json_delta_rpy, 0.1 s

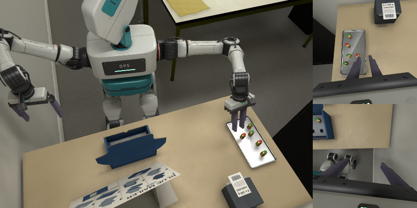R 353 -366 205, 0 0 -100, 0 -100 0, 128. L 478 501 98, 40 11 -91, 28 -96 1, 31. Base. Camera 913 22 1057, -54 10 -84, 15 99 2

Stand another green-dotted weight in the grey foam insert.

{"left": {"position": {"x": 2.2, "y": 23.5, "z": -3.4}, "rotation": {"roll": 0.2, "pitch": 0.1, "yaw": 0.5}}}
